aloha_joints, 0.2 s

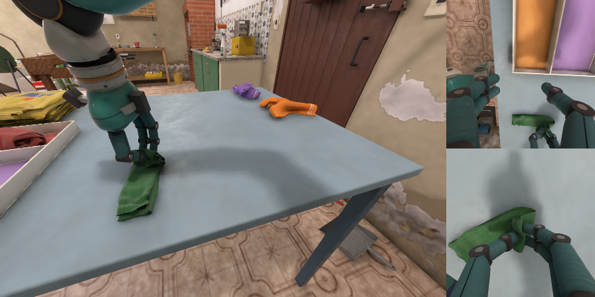R joints 100 19 -95 77 -97 71 -75, 492 48 43, 21 -7 -98, 89 -39 22, 2, tips 0 -9 143, 12 10 145, -12 10 145. L joints 119 75 -124 117 -76 57 53, 398 271 118, 0 0 -100, 100 0 0, 69, tips 0 44 145, 12 -43 147, -12 -43 147. Torso joints 482. Base. Head -17 34. Camera 192 -26 235, 79 -24 -57, -30 -95 0
[2.078, 1.308, -2.160, 2.048, -1.329, 0.996, 0.928, 0.55, 0.000, 0.044, 0.145, 0.012, -0.043, 0.147, -0.012, -0.043, 0.147, 1.740, 0.333, -1.651, 1.351, -1.692, 1.236, -1.306, 0.02, 0.000, -0.009, 0.143, 0.012, 0.010, 0.145, -0.012, 0.010, 0.145, 0.482, 0.000, 0.000, 0.000, -0.301, 0.601]

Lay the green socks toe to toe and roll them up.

[2.078, 1.308, -2.160, 2.048, -1.329, 0.995, 0.927, 0.55, 0.000, 0.044, 0.145, 0.012, -0.043, 0.147, -0.012, -0.043, 0.147, 1.749, 0.318, -1.690, 1.394, -1.761, 1.217, -1.308, 0.00, 0.000, -0.005, 0.142, 0.012, 0.005, 0.144, -0.012, 0.006, 0.144, 0.482, 0.000, 0.000, 0.000, -0.300, 0.599]
